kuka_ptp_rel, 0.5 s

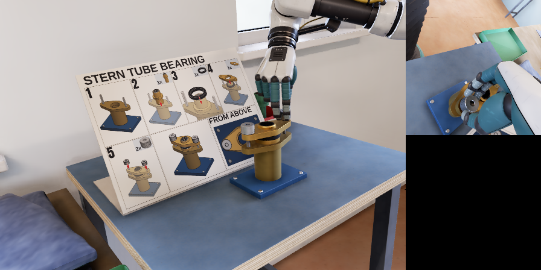R joints 12 47 97 84 -98 -72, 391 -363 147, -1 0 -100, 9 100 0, 20, tips 14 27 124, 24 62 126, 7 63 125, -9 41 57, -21 40 52. Torso joints 457. Base. Camera 291 392 383, 34 -88 -34, -94 -33 -9

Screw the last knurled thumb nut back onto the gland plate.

PTP_REL {A1 -10.55, A2 7.74, A3 8.47, A4 -0.36, A5 19.88, A6 19.52}
GRIP(4.4)
SET_thumb({thumb_x 1.4, thumb_y 5.6, thumb_z -2.2})
SET_index({index_x -0.5, index_y -1.7, index_z -0.8})
SET_middle({middle_x -0.8, middle_y -2.5, middle_z -1.6})
SET_ring({ring_x -0.8, ring_y 2.2, ring_z -1.8})
SET_little({little_x -0.4, little_y 1.0, little_z -1.0})
